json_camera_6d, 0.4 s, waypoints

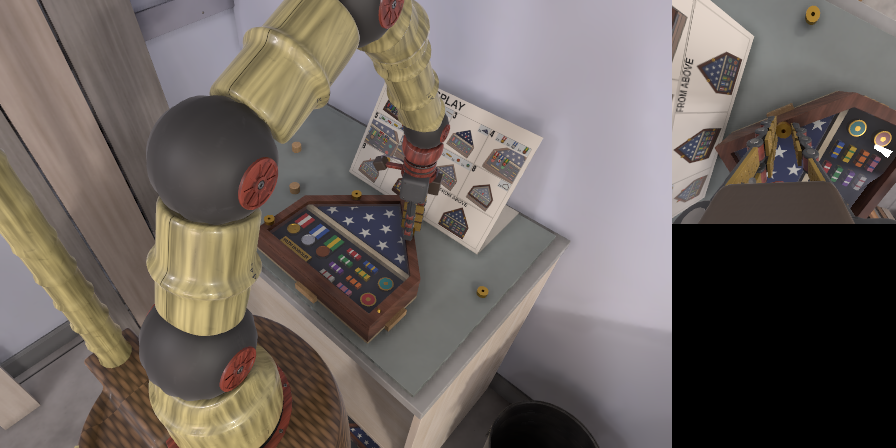R 167 8 1078, 1 67 74, -34 70 -63, 22. Base. Camera 909, 0 -67 -74
{"arm": {"position": [0.167, 0.008, 1.078], "rotation": [0.942, 0.242, -0.233, -0.335, 0.700, -0.630], "gripper": 0.022}, "base": [0.000, 0.000, 0.000]}

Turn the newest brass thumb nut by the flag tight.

{"arm": {"position": [0.167, 0.007, 1.078], "rotation": [0.281, 0.710, -0.645, -0.960, 0.216, -0.181], "gripper": 0.015}, "base": [0.000, 0.000, 0.000]}
